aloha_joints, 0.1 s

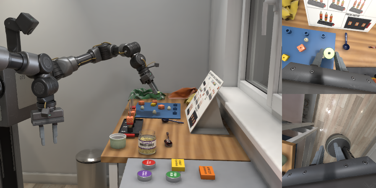R joints 125 41 -115 134 -72 18 45, 400 -268 102, 0 0 -100, -71 -71 0, 32. L joints 121 62 -113 95 -68 -5 -54, 612 499 152, 53 5 -85, 8 -100 0, 35. Torso joints 656. Base. Camera 1056 -1172 511, -30 93 -21, 95 31 0
[2.109, 1.089, -1.967, 1.660, -1.181, -0.086, -0.935, 0.32, 2.181, 0.720, -2.001, 2.345, -1.251, 0.316, 0.793, 0.29, 0.656, 0.000, 0.000, 0.000]

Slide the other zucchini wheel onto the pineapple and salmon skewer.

[2.159, 1.018, -1.965, 1.799, -1.252, -0.112, -0.698, 0.26, 2.180, 0.721, -2.001, 2.345, -1.251, 0.314, 0.792, 0.29, 0.656, 0.000, 0.000, 0.000]
